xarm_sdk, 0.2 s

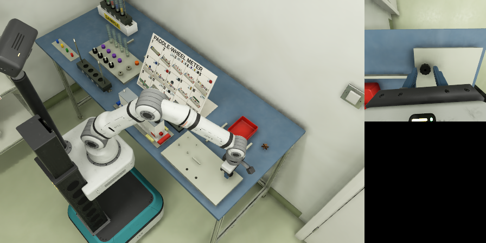R 388 -513 26, 0 0 -100, -100 -8 0, 42. Base. Camera -207 -819 1356, 39 40 -83, 72 -69 0
arm.set_servo_cartesian([387.6, -512.8, 25.6, 179.8, -0.2, -85.6])
arm.set_gripper_position(321)
base.move(0.0, 0.0, 0.0)

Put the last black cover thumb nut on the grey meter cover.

arm.set_servo_cartesian([387.4, -512.6, 17.7, 179.9, -0.3, -85.6])
base.move(0.1, 0.1, 0.0)
